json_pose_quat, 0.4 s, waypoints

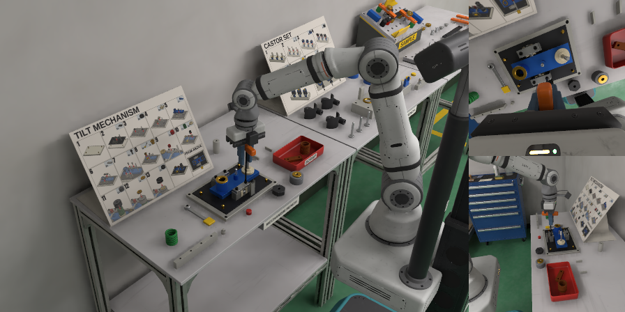R 488 189 140, 0 0 -100, -33 -94 0, 17. Camera -320 1263 1081, 51 -64 -57, -78 -62 0
{"arm": {"position": [0.488, 0.189, 0.140], "rotation": [0.001, -0.986, 0.167, -0.002], "gripper": 0.017}}

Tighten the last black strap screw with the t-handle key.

{"arm": {"position": [0.487, 0.188, 0.135], "rotation": [0.000, -0.987, 0.162, -0.003], "gripper": 0.000}}
